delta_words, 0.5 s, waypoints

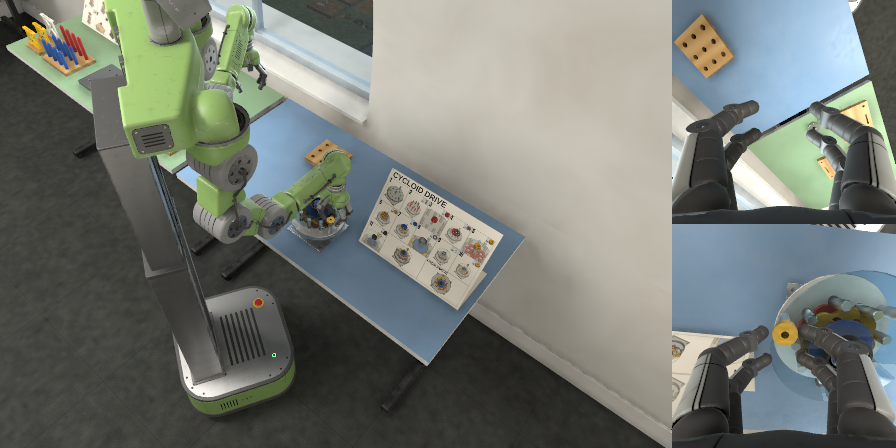R 42 1323 1091, 1 100 0, -83 1 55, 32, tips 18 -24 147, 18 24 147, -18 23 146, -18 -23 146. L -269 1112 1521, 1 100 0, -96 1 -28, 56, tips 19 36 146, 18 -36 146, -18 -36 146, -18 36 146. Base. Camera 1462, 3 78 63, 100 -4 0

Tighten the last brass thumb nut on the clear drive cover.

R left 19 ccw 64 open 1t500501500i500500500m500500500r500500500 L right 0 open 1t500500500i500500500m500500500r500500500
